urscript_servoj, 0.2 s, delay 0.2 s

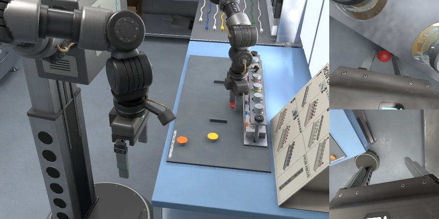R joints -18 125 19 117 -71 27 133, 395 -487 319, 0 0 -100, 0 -100 0, 110. L joints 88 22 -116 87 -63 0 3, 545 202 29, 0 0 -100, 47 -88 0, 49. Torso joints 812. Base. Camera 651 -1112 915, -23 78 -58, 96 28 0
servoj([-0.3189, 2.1731, 0.3248, 2.0498, -1.2389, 0.4730, 2.3263]) # right
rq_move(0) # right
servoj([1.5360, 0.3854, -2.0285, 1.5130, -1.1003, -0.0072, 0.0519]) # left
rq_move(142) # left
set_torso([0.812])
set_base([0.000, 0.000, 0.0000])

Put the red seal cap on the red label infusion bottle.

servoj([1.5290, 0.3836, -2.0304, 1.5056, -1.0949, -0.0102, 0.0469]) # left
rq_move(193) # left
set_base([0.000, 0.000, 0.0004])
